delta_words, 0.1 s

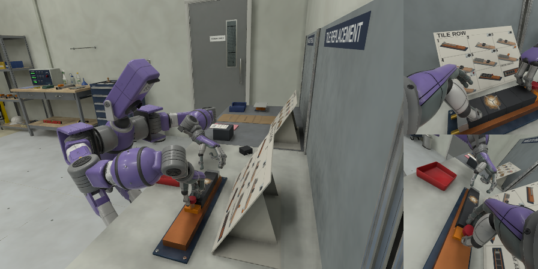R -55 481 678, 0 100 0, 46 0 89, 34, tips 17 22 125, 24 70 126, 7 71 125, -10 41 64. L 17 459 866, 0 85 -53, -92 21 33, 68, tips 15 -5 124, 24 -88 126, 6 -88 125, -10 -40 66. Base. Camera 561, -2 35 94, 100 5 0

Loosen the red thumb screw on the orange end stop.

R cw 2 close 1t499500500i499501500m500500500r500500502 L right 0 open 1t501500500i500500500m500500500r500500501 B500500500
